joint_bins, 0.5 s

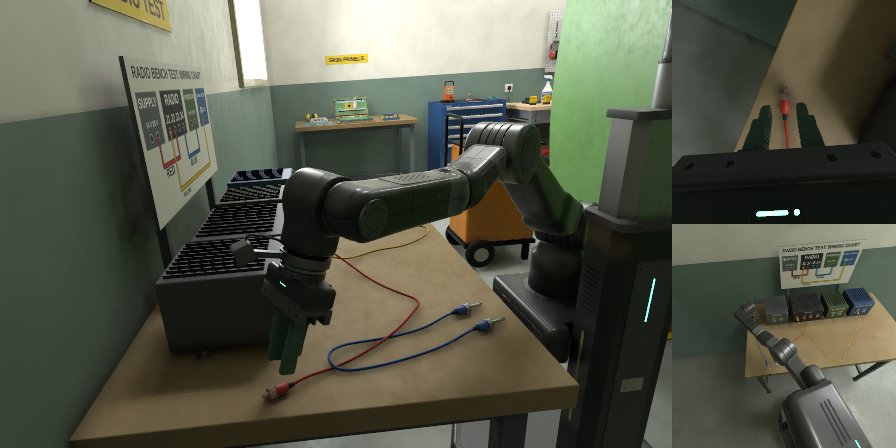R joints -128 64 20 -3 76 9, -374 686 58, -16 31 -94, 88 48 0, 28. Torso joints 326. Base. Camera -857 632 414, 94 -6 -33, -9 -99 -6

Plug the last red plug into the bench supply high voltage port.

127 130 131 126 125 138 64 128 128 128 128
